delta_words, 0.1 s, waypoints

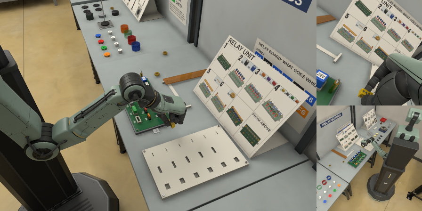R 49 697 613, 7 100 2, 96 -7 26, 0, tips 19 42 148, 22 68 150, 8 54 76, -14 51 68. Base. Camera 784, 0 71 71, 100 1 0

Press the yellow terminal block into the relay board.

R left 65 down 1 away 33 tipleft 1t505528488i506472486m500500500r500500500 B500500500
